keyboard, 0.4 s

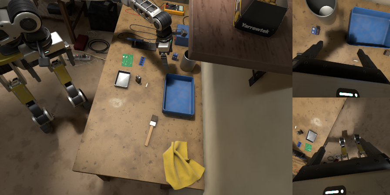R -263 522 384, 0 100 0, -79 0 -61, 110. L 172 702 623, 29 95 -10, -24 -3 -97, 110. Camera 820, 8 87 49, 100 -9 0

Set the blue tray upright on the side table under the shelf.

L> d36 f27 s38 q6 l8
